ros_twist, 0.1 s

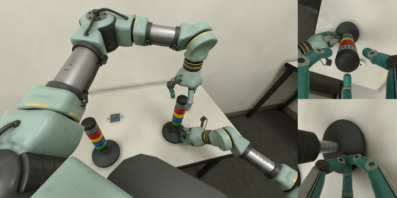R 478 38 774, 20 62 -76, -23 -72 -65, 0, tips 0 -5 147, 6 3 146, -4 3 146. L 494 88 1018, 0 0 -100, -6 100 0, 68, tips 0 42 147, 36 -21 146, -36 -21 146. Base. Head 28 45. Camera 96 38 1392, 62 33 -71, 47 -88 0

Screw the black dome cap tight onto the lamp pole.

right_twist: {linear: {x: 0.000, y: 0.000, z: 0.000}, angular: {x: 0.00, y: 0.00, z: 0.00}}
right_gripper: {position: 0.050}
right_thumb: {thumb_x: 0.000, thumb_y: 0.000, thumb_z: 0.000}
right_index: {index_x: 0.000, index_y: 0.000, index_z: 0.000}
right_middle: {middle_x: 0.000, middle_y: 0.000, middle_z: 0.000}
left_twist: {linear: {x: -0.002, y: 0.007, z: -0.001}, angular: {x: 0.01, y: -0.01, z: 0.81}}
left_gripper: {position: 0.067}
left_thumb: {thumb_x: 0.000, thumb_y: 0.000, thumb_z: 0.000}
left_index: {index_x: 0.000, index_y: 0.000, index_z: 0.000}
left_middle: {middle_x: 0.000, middle_y: 0.000, middle_z: 0.000}
cmd_vel: {linear: {x: 0.000, y: 0.000}, angular: {z: 0.00}}
head: {pan: 0.00, tilt: 0.00}
